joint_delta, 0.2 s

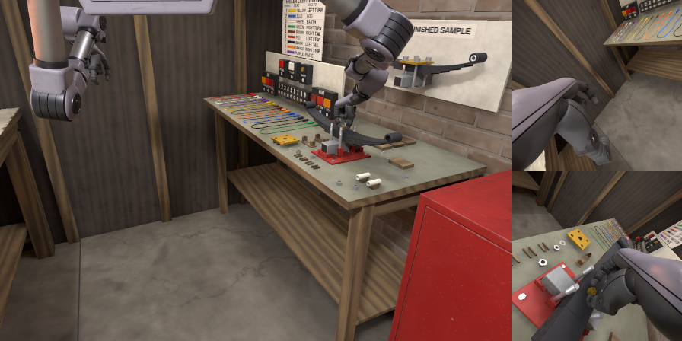R joints -16 55 86 83 -37 -54, 396 -561 976, 12 -11 -99, 85 52 5, 7, tips 16 31 124, 22 62 126, 5 44 74, -11 40 66, -27 37 59. L joints 1 10 129 8 -92 6, 441 299 1143, 0 0 -100, -100 1 0, 38, tips 15 -10 115, 24 -82 117, 5 -43 74, -11 -40 66, -27 -38 59. Torso joints 758. Base. Camera -801 -149 1353, 91 -6 -41, -7 -100 -1

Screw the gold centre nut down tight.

R585492403629347240496t500507498i500491497m500500499r500500500l500500500 L500501500501499501499t500500500i500500500m500500500r500500500l500500500 B500500500
